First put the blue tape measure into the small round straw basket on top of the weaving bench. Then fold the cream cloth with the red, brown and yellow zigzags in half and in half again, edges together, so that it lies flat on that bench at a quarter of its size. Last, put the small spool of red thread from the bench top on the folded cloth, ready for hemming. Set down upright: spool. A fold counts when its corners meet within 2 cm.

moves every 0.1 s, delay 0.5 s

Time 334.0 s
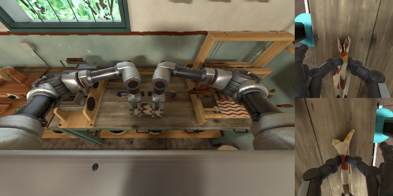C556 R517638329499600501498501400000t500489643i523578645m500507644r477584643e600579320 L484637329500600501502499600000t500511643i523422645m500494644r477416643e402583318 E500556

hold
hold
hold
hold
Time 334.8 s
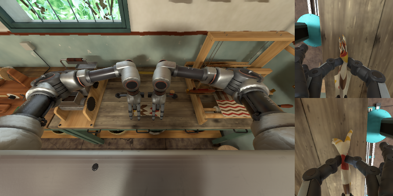C556 R517635326499600500498500400000t500489643i523578645m500507644r477584643e600578320 L484634325500600500502500600000t500511643i523422645m500494644r477416643e402582319 E500556

hold
hold
hold
hold
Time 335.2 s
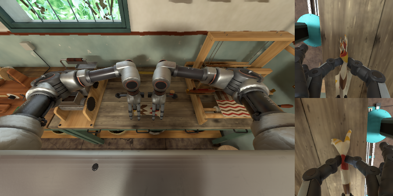C556 R517635325499600500498500400000t500489643i523578645m500507644r477584643e600578320 L484634325500600500502500600000t500511643i523422645m500494644r477416643e402582319 E500556

hold
hold
hold
hold
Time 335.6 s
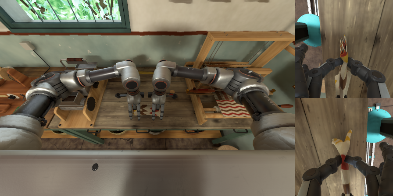C556 R517635325499600500498500400000t500489643i523578645m500507644r477584643e600578320 L484634325500600500502500600000t500511643i523422645m500494644r477416643e402582319 E500556

hold
R501505509497500500500 L500505509497500500500
R501511518493500500500 L500511519494500500500
R500515524491500500500 L500514525491500500500
